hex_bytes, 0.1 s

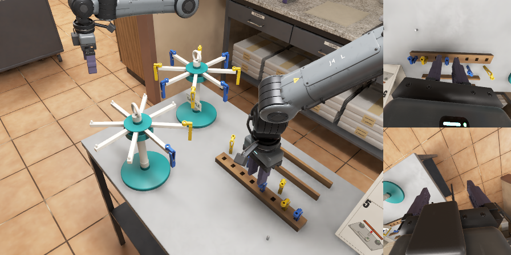R -371 571 962, -9 100 -4, -39 0 92, 94. L 177 657 517, 1 100 1, -52 0 86, 28. Base. Camera 1594, 0 68 73, 100 0 0

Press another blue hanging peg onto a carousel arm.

8008008008008008000007C580E8738117FA799B4A800800800
